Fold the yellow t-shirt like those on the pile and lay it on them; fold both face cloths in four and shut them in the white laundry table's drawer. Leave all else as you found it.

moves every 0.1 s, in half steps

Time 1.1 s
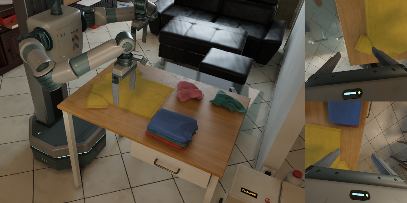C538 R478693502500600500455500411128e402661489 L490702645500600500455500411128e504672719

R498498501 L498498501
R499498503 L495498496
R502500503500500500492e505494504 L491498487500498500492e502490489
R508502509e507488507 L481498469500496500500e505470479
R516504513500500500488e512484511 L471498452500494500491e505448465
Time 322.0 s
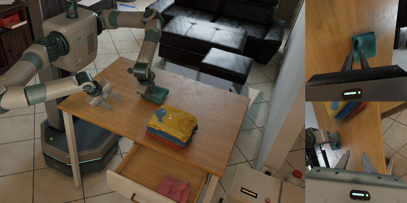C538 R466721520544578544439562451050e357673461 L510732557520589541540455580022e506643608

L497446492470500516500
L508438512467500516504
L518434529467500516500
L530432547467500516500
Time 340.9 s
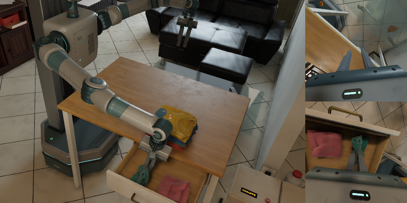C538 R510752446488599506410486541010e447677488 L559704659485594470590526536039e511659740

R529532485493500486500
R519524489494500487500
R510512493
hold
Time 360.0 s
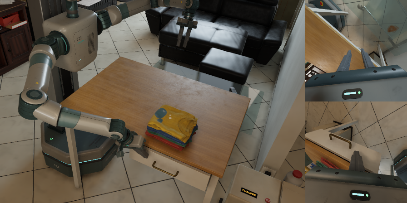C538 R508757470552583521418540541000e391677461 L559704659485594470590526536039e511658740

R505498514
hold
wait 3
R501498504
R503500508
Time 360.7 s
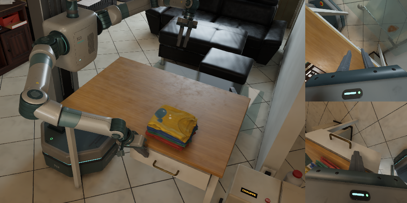C538 R508757471552583521418540541000e392677461 L559704659485594470590526536039e511658740

R505500511
R507498514
R507498514
R507498514
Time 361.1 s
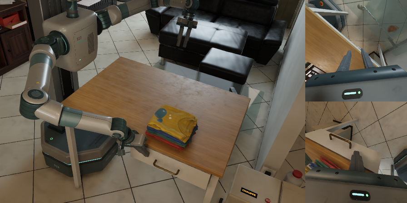C538 R509757472552583521418540541000e392677461 L558704659485594470590526536039e511658740

R506500513
R506500513
hold
hold
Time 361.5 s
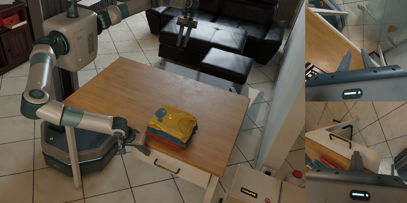C538 R510757473552583521418540541000e393677461 L558704659485594470590526536039e511658740

hold
R497498499 L498498501500500500516
R492494491502500499514 L498498501500500500531
R481488472502500499510
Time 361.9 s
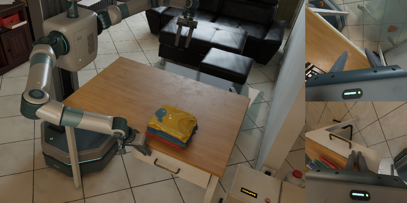C538 R509757473552583521418540541014e393677461 L559704659484594470590526536070e511658740

R468478454501500497506 L498498501500500500514
R456466440
R447456437500500500512 L497498499500500500515
R442448438497502502500
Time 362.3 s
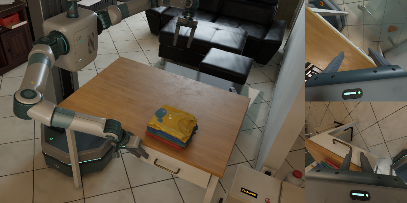C538 R503752464552583521419541541032e386677460 L559704659484594470590526536100e511658740

R437442444496502505512
R429434450493504507500e444468497
R422426454493504507511e438462499
R416420459493504507500
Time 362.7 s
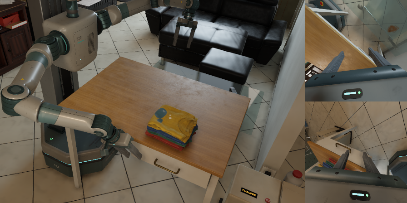C538 R492741456550585517418540542055e377672460 L558704659484594470590526536100e511658740

R413416465493504507512
R417414472493504507500
R421414481493504507512
R426414488494504509500
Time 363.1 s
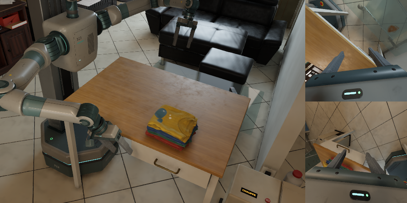C538 R479728451547587513418538542079e365668460 L558704659484594470590526536100e511658740

R429414496495502511511
R430414500496502512500
R430418504496502512500
R435424508496504512500
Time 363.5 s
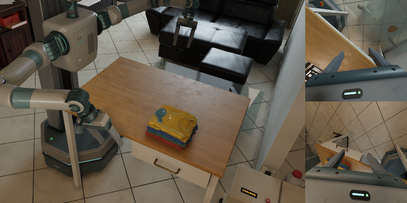C538 R468715451542590510416535542090e357665461 L558704659484594470590526536100e511658740

R443434513497502509510
R456450513498502508500
R469464512
R481480508
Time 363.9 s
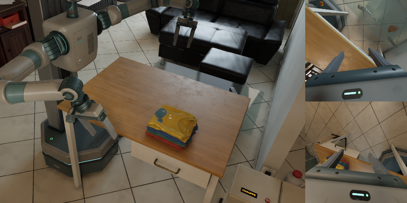C538 R461707453539592508415532543100e353664462 L558704659484594470590526536100e511658740

R491490504499500503500
hold
hold
hold
hold
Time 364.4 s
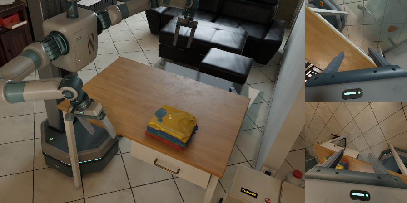C538 R460706453538592508415531543100e353664462 L558704659484594470590526536100e511658740

hold
R499498503 L498498504
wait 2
L499500503
hold
